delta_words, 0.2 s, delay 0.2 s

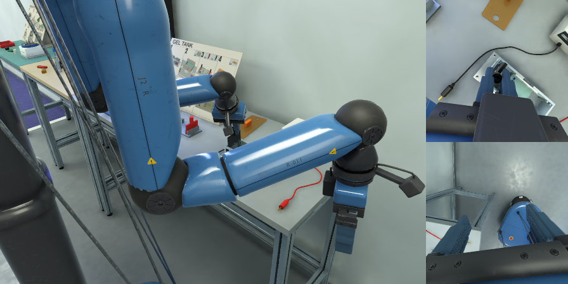R 244 458 431, 11 99 2, -42 6 -91, 94. L 54 508 903, 16 87 47, 97 -5 -25, 15. Base. Camera 619, -1 52 85, 100 3 0

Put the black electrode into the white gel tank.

R right 0 L right 3 down 13 away 4 tipnear 4 tipleft 3 close 6 B500500500
